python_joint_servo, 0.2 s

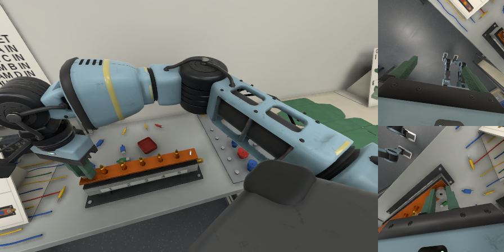R joints 127 7 -92 79 -82 91 122, 526 16 106, 0 -1 -100, 78 63 0, 24. L joints 149 58 -83 112 119 -113 61, 399 290 292, 0 0 -100, 0 -100 0, 110. Torso joints 380. Base. Head -40 40. Camera 189 -54 442, 59 -49 -64, -64 -77 0
right.servo_j([2.217, 0.127, -1.605, 1.376, -1.436, 1.589, 2.136])
right.gripper.move(0.024)
left.servo_j([2.606, 1.013, -1.448, 1.949, 2.076, -1.975, 1.061])
left.gripper.move(0.110)
torso.move(0.380)
base.move(0.000, 0.000, 0.000)
head.move(-0.696, 0.698)

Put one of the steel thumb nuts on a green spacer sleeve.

right.servo_j([2.231, 0.121, -1.634, 1.366, -1.414, 1.579, 2.600])
right.gripper.move(0.013)
left.servo_j([2.605, 1.013, -1.449, 1.949, 2.075, -1.974, 1.061])
